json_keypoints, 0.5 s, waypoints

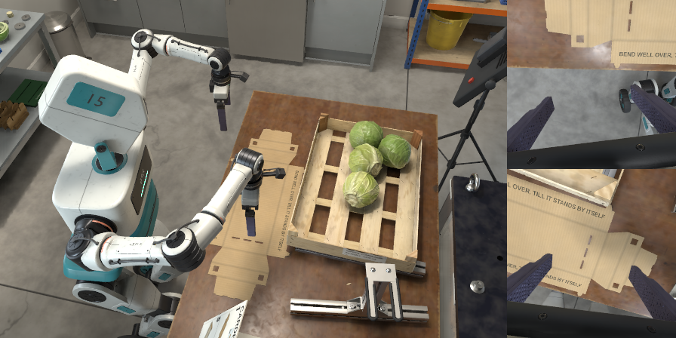R 477 -25 952, 0 0 -100, 0 -100 0, 128. L 343 427 937, 0 0 -100, 0 -100 0, 128. Base. Camera 571 -823 2170, -7 62 -78, 100 6 -4
{"right": {"points": [477.2, -25.1, 1071.7, 477.1, 49.2, 952.0, 477.0, -98.8, 951.5]}, "left": {"points": [343.5, 427.2, 1057.0, 343.0, 353.4, 936.8, 343.0, 501.4, 937.1]}, "base": [0.0, 0.0, 0.000]}

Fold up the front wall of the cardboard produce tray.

{"right": {"points": [475.8, -23.1, 1072.7, 475.9, 50.9, 952.7, 475.8, -97.1, 952.7]}, "left": {"points": [341.4, 428.3, 1057.2, 341.5, 354.3, 937.2, 341.5, 502.3, 937.3]}, "base": [6.8, 0.0, -0.028]}
